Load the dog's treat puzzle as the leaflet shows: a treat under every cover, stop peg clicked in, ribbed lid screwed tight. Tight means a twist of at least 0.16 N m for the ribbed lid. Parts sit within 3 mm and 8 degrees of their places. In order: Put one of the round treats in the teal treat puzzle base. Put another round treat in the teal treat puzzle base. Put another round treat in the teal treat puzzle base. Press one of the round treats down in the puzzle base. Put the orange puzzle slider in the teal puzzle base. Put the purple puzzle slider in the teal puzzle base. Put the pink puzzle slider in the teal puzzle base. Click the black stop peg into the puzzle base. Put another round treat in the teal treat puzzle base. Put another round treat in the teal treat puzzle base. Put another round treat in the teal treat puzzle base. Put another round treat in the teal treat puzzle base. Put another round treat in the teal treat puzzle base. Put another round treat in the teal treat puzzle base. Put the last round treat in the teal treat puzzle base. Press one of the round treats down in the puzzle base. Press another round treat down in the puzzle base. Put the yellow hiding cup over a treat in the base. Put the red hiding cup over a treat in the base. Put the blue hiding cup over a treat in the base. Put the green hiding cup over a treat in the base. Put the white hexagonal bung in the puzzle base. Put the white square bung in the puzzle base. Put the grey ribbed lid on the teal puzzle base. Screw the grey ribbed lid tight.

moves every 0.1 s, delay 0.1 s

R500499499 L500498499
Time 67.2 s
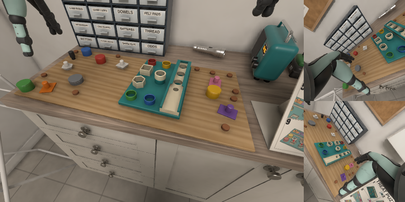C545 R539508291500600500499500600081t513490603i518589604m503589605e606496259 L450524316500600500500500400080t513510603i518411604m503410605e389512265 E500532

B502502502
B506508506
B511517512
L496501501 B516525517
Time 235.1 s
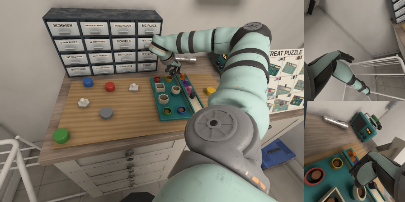C545 R536598388500600501592500540000t517537567i515539604m505536563e573529339 L384528258500600500578500437080t513510603i518411604m503410605e395510173 E448542

R510497449499507500500
R511500449499506500500i499500500
R510502449499506500500
R507504449498506500500i500501500
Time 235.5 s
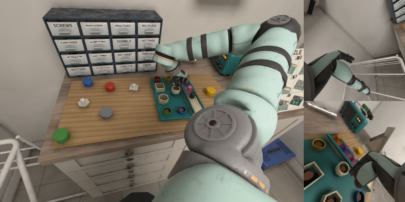C545 R540598366500600501595500531000t517537567i515538604m505537563e580523333 L384528258500600500578500437080t513510603i518411604m503410605e395510173 E448542

R505508454498506500500i500502501
R504512460499506500500
R503514473499505500500i500501500
R502513486499503500500i500501500
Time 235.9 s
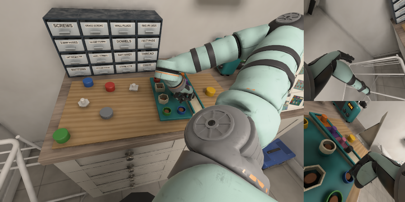C545 R542604350500600501597500523000t517537567i515539604m505537563e581523332 L384528258500600500578500437080t513510603i518411604m503410605e395510173 E448542

R501511495
R501510498
R500507499
R500503499
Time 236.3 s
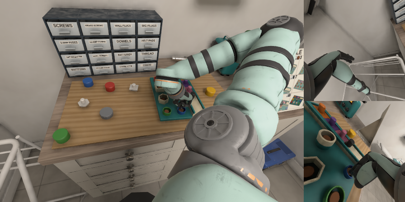C545 R542608349500600500598500522000t517537567i515538604m505537563e579525334 L384528258500600500578500437080t513510603i518411604m503410605e395510173 E448542

hold
Ri499501501
R501500497i499504501
R502500496i499502501
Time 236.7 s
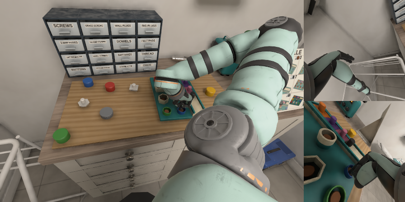C545 R542609348500600500598500522000t517537567i515537604m505537563e579525334 L384528258500600500578500437080t513510603i518411604m503410605e395510173 E448542

Ri499504501
R501499498
R501496499i499504502
R501491499i499505502
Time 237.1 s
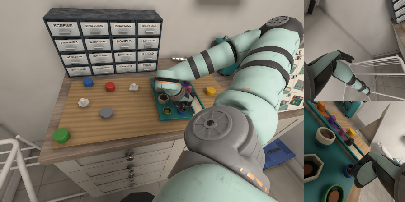C545 R542608348500600500598500522000t517537567i514541604m505537563e580524333 L384528258500600500578500437080t513510603i518411604m503410605e395510173 E448542

R500484499i500501500
R499480499i500498500
R500486499e504500496
Ri500497499
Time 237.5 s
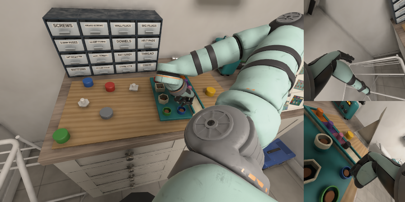C545 R542602348500600500598500522000t517537567i514541605m505537563e581522331 L384528258500600500578500437080t513510603i518411604m503410605e395510173 E448542

Ri500499500
hold
R500498499
R499494502
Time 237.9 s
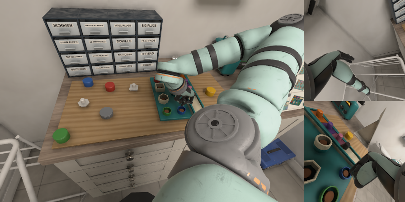C545 R542602348500600500597500522000t517537567i514540605m505537563e582523330 L384528258500600500578500437080t513510603i518411604m503410605e395510173 E448542

R497490508
R493489521
R490490534
R488493539
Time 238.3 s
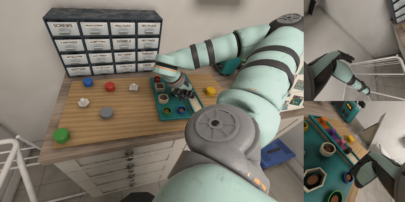C545 R539598358500600500598500522000t517537567i514540605m505537563e580524333 L384528258500600500578500437080t513510603i518411604m503410605e395510173 E448542

R487496540
R484497538
R481498535
R478500534
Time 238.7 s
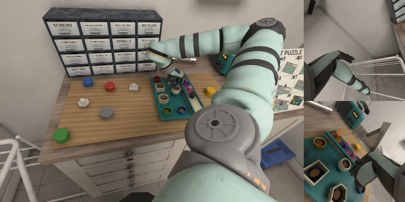C545 R532597374500600499598500522000t517537567i514540605m505537563e572529340 L384528258500600500578500437080t513510603i518411604m503410605e395510173 E448542

R477502534
R479504535
R482506536
R484509536
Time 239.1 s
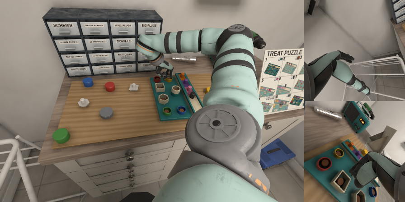C545 R523599391500600499598500522000t517537567i514540605m505536563e560535347 L384528258500600500578500437080t513510603i518411604m503410605e395510173 E448542

R485511533
R489512523
R494511512
R498510504
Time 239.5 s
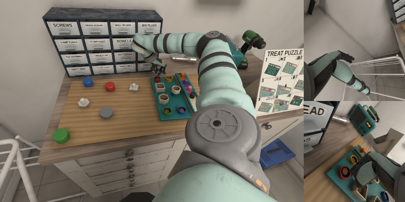C545 R518605401500600499598500522000t517537567i514540605m505537563e551540350 L384528257500600500578500437080t513510603i518411604m503410605e396510172 E448542

R500509500
R500506499
R500503499
hold
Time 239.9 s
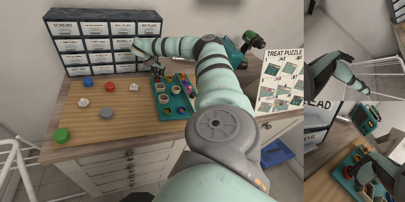C545 R517608402500600500598500522000t517537567i515540604m505537563e549543351 L384528257500600500578500437080t513510603i518411604m503410605e395510173 E448542

hold
R499500498
R498500498i500501500
R498500498
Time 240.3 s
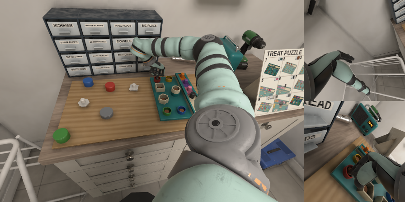C545 R517608402500600500597500522000t517537567i515539604m505537563e549543351 L384528258500600500578500437080t513510603i518411604m503410605e395510173 E448542

hold
R500496499
R501491499
R501484499
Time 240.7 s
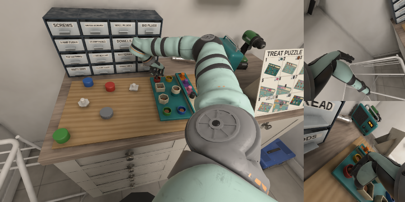C545 R517607402500600500598500522000t517537567i515538604m505537563e549543351 L384528258500600500578500437080t513510603i518411604m503410605e396510173 E448542

R500480498i500502501
R500485498i500501501
hold
Ri500501500
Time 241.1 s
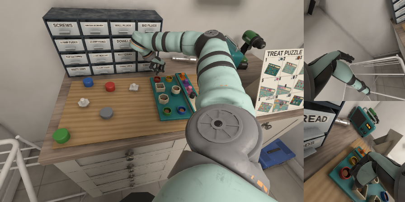C545 R516602402500600500597500522000t517537567i515539604m505537563e550540351 L384528257500600500578500437080t513510603i518411604m503410605e396510173 E448542

hold
R501498498
R505494497500497500500i500499500
R511490496500494500500
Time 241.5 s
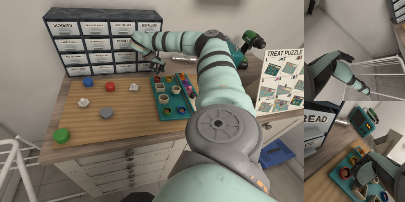C545 R517601401500600500597500524000t517537567i515540604m505537563e551539350 L384528257500600500578500437080t513510603i518411604m503410605e396510173 E448542

R515490495500491500500i500499500
R517491495500488500500i500501500
R518493496500487500500
R518494495500487500500
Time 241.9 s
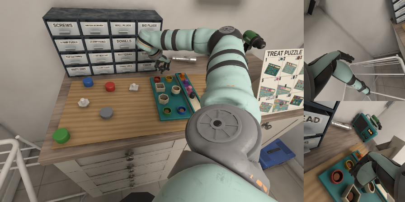C545 R523598400500600500593500538000t517537567i515539604m505537563e558536348 L384528257500600500578500437080t513510603i518411604m503410605e395510173 E448542

R518494495500491500500
R517494496500495500500i499500500
R510496497
Ri500501500
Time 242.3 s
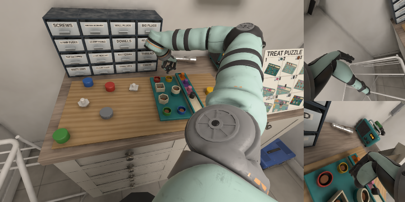C545 R531596399500600500587500549000t517537567i515538604m505537563e568532343 L384528258500600500578500437080t513510603i518411604m503410605e395510173 E448542

Ri500502501
hold
hold
Rt500500506i499508502m500500503
R501498498t499494523i500524504m499503518
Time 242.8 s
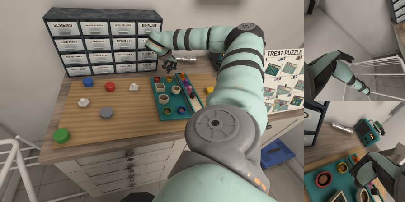C545 R531597399500600500587500549000t517537567i515540605m505536563e568532343 L384528258500600500578500437080t513510603i518411604m503410605e395510173 E448542

Rt497475536i501535503m499522536
Rt496455530i503542499m500544538
Ri505530496m501546524
Rt498473501i505518496m501535508
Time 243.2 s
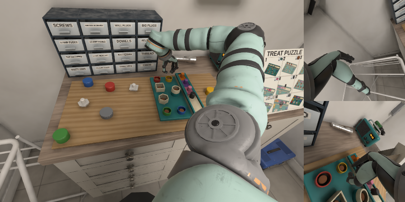C545 R531597399500600500587500549050t514508605i516577607m504564603e568532343 L384528258500600500578500437080t513510603i518411604m503410605e395510173 E448542

Rt499488497m501518500
hold
Rt500497499
Rt500499500
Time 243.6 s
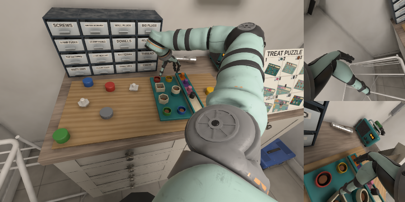C545 R531597399500600500587500549081t513490603i520588605m505590605e568532343 L384528258500600500578500437080t513510603i518411604m503410605e395510173 E448542

hold
hold
hold
R506496497500499500500t500503501i500497500m500497500
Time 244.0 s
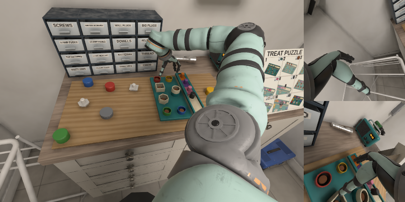C545 R531597399500600500587500549081t513489603i520588605m506590605e568532343 L384528258500600500578500437080t513510603i518411604m503410605e395510173 E448542

R513495496t500508501i500495500m500491500
R526495493500498500500t500510501i500496500m500489500
R537497491500497500500t500505500i500499499m500495500
R542499490500497500500t500504500i500502498m500496500
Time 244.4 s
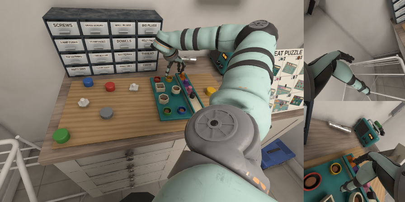C545 R539596397500600500586500551070t513498605i520580607m505581605e573529340 L384528258500600500578500437080t513510603i518411604m503410605e396510173 E448542

R543501490500497500500i500503498
R542502490500498500500t500504500i500506498
R541502490500498500500t500514501i500501500m500494500
R541504490500497500500t499500500i501503498m500500501e516490479
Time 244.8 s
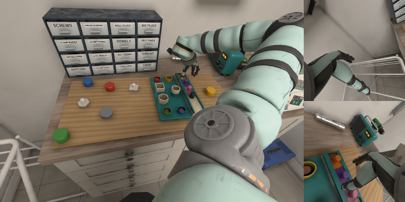C545 R560597393500600500584500555064t513503605i519580607m505578605e584520327 L384528258500600500578500437080t513510603i518411604m503410605e395510173 E448542

R542505490500497500500t500497500i501502498m500501500e515493480
R541506490500497500500i500503498e512493482
R541508490i500503498e510494484
R537510491500498499500i500503498
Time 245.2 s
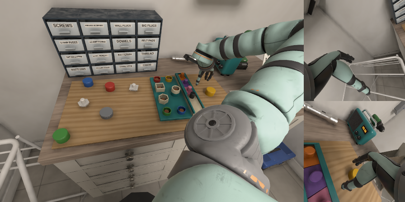C545 R578601389500600500581500558066t513500605i520579607m505579605e590517319 L384528258500600500578500437080t513510603i518411604m503410605e395510173 E448542

R531512492500497500500i500503498
R520511494500498500500t500509500m500495500
R509508497t501519500i500499501m500490500
R503503498t501528498i500493501m500487499
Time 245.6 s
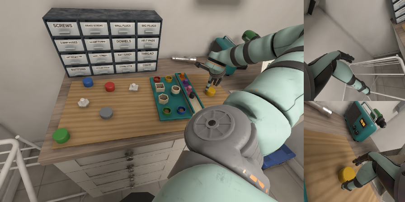C545 R588607387500600500579500561057t513507605i519579607m505574605e590517317 L384528258500600500578500437080t513510603i518411604m503410605e395510173 E448542

Rt500493499i501504498m500504500
Rt499484500i501505498
Ri500505498
Ri500499499
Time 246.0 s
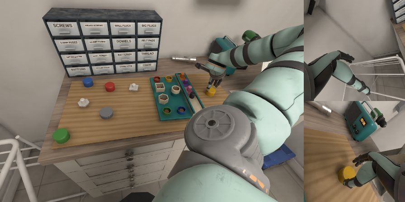C545 R588607387500600500579500561063t512503605i520581606m505577605e591517317 L384528258500600500578500437080t513510603i518411604m503410605e395510173 E448542

R500500499t500502499i500499499m500497500
R500509498t500509500i500495500m500490500
R500516497t500510500i500490500m500488500
R501511497t500511500i500487500m500489500
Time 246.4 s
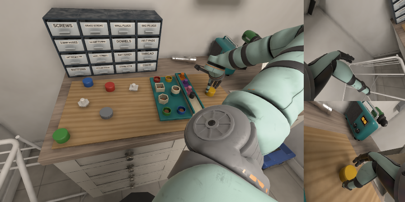C545 R588611386500600500579500561052t512508605i520575605m505570605e590518319 L384528258500600500578500437080t513510603i518411604m503410605e395510173 E448542

Rt500503500i500489500m500495500
Rt500498500i500495500m500499500
R499497499500499500500t500499500i500501500m500499500
R497493500500498500500t500507499i500499500m500496499
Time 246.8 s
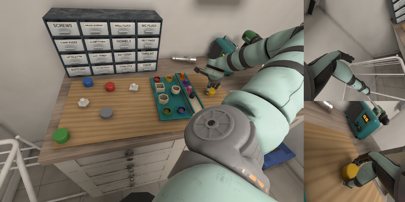C545 R588612386500600500579500561045t513509605i520566605m505566605e589518320 L384528258500600500578500437080t513510603i518411604m503410605e395510173 E448542

R494487501501496500500t501514498i500495499m500493498
R484479504501494500500t501517498i499492499m500491498
R473472508500492500500t501515498
R467472510500491500500t501516498i499492499m500489498e500500500
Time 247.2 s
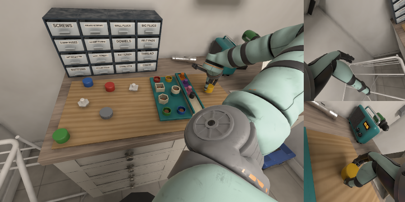C545 R583606388500600500575500567041t513512604i520565605m506566605e590517318 L384528258500600500578500437080t513510603i518411604m503410605e395510173 E448542

R465475511500491500500e499503504
R463477512500491500500t501517497
R462480512500491501500t500512498i500495499m499492498
R462482512500492501500t500513498
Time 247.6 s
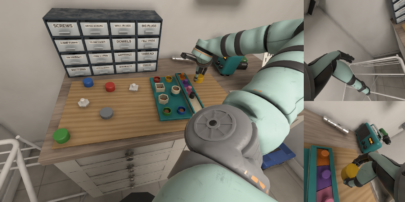C545 R564594395500600500563500578040t513511605i520564605m506565605e588517321 L384528258500600500578500437080t513510603i518411604m503410605e395510173 E448542

R461485513500492500500t500514498
R459489513500491500500t500513498
R459493513501491500500t501515498i499494500m500491498
R460502513501491500500t501517497
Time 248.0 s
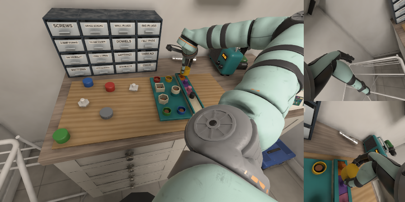C545 R549590400500600500554500584041t513511604i520564605m505565605e584520327 L384528258500600500578500437080t513510603i518411604m503410605e395510173 E448542

R463512511500491501500t501518497i499493499m500490497
R473521508501491501500
R484526504501492500500t501517497
R493521500500494500500
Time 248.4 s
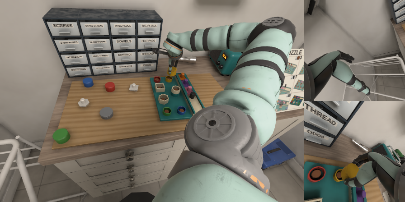C545 R534599405501600500541500591040t513512604i520564605m505565605e576527336 L384528258500600500578500437080t513510603i518411604m503410605e395510173 E448542

R499512499
R501505498501499501500t500515498i499494499m500492498
Rt500512499i499496500m500493499
hold
